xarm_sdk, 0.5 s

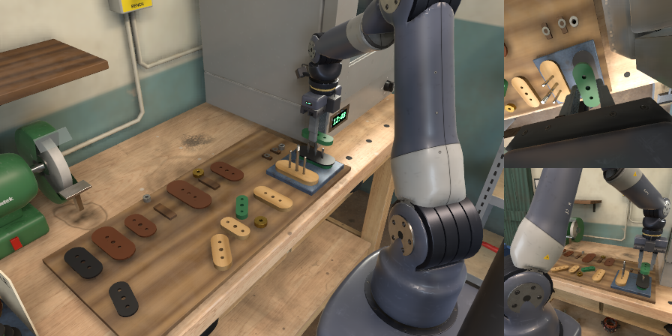R 435 -251 991, 0 0 -100, 0 -100 0, 33. Base. Camera -35 562 1536, 53 -62 -58, -76 -65 0
arm.set_servo_cartesian([435.4, -251.2, 991.1, 180.0, -0.2, 0.0])
arm.set_gripper_position(257)
base.move(0.0, 0.0, 0.0)

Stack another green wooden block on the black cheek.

arm.set_servo_cartesian([436.7, -251.5, 970.4, 179.9, -0.2, 0.0])
arm.set_gripper_position(2)
